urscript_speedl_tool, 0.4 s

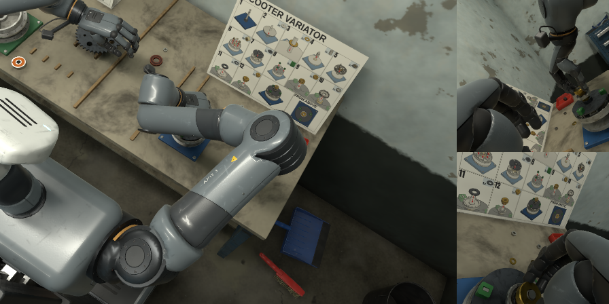R 62 977 517, 1 100 0, 95 -1 31, 23, tips 15 26 123, 25 66 125, 6 65 124, -14 43 56. L -136 920 668, 52 84 -13, -82 54 21, 31, tips 17 -23 123, 26 -70 124, 6 -71 125, -15 -71 121. Base. Camera 1106, 16 91 38, 99 -17 0

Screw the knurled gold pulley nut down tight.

speedl(in_tool([0.000, -0.001, 0.000, 0.00, 0.00, 0.16]), a=5) # right
rq_move(233) # right
set_thumb([0.000, 0.000, 0.000]) # right
set_index([0.000, 0.000, 0.000]) # right
set_middle([0.000, 0.000, 0.000]) # right
set_ring([0.000, 0.000, 0.000]) # right
speedl(in_tool([0.000, 0.000, 0.000, 0.00, 0.00, 0.00]), a=5) # left
rq_move(173) # left
set_thumb([0.000, 0.000, 0.000]) # left
set_index([0.000, 0.000, 0.000]) # left
set_middle([0.000, 0.000, 0.000]) # left
set_ring([0.000, 0.000, 0.000]) # left
set_base([0.000, 0.000, 0.000])
